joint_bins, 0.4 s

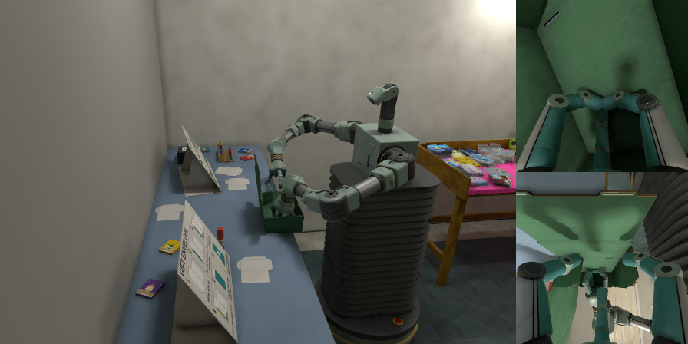R joints 84 63 -100 108 -72 55 42, 447 -190 54, 3 71 -71, -86 38 35, 68, tips 0 -42 144, 36 21 145, -36 21 144. L joints 79 30 -94 108 -130 73 -116, 496 31 4, 20 -34 -92, -98 -10 -17, 0, tips 0 6 132, 5 -3 132, -5 -3 132. Torso joints 256. Base. Camera 789 1515 896, -12 -91 -40, -99 13 0

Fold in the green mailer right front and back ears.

133 113 120 137 119 110 158 121 128 128 128 128 128 128 128 128 128 128 128 128 127 128 128 127 14 128 128 128 128 128 128 128 128 128 128 128 128 128
